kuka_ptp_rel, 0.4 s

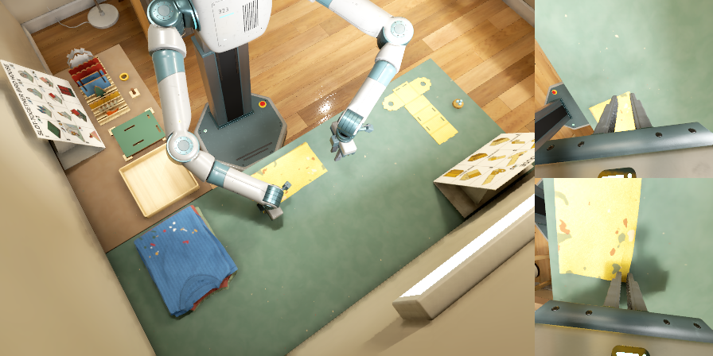R joints 72 23 -98 65 86 -76 -52, 673 -188 17, -14 -1 -99, 99 7 -14, 13. L joints 84 30 -101 92 -96 76 -38, 636 153 130, 0 0 -100, 98 -18 0, 28. Torso joints 810. Base. Camera 1029 -388 1452, -31 18 -94, 48 88 1

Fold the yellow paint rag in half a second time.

R: PTP_REL {A1 -0.12, A2 -1.38, A3 0.34, A4 -3.25, A5 1.33, A6 -1.48, A7 -2.15}
R: GRIP(9.4)
